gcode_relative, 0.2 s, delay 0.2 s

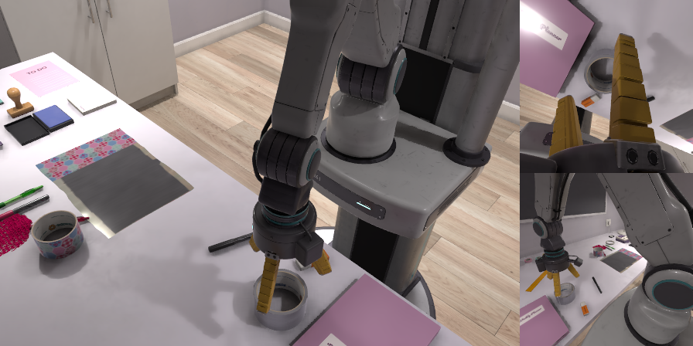R 400 103 89, 0 0 -100, 78 -63 0, 101. Camera 725 379 675, -53 -53 -66, -71 71 0

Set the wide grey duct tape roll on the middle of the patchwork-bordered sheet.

G91 G1 X-0.2 Y0.0 Z-21.0
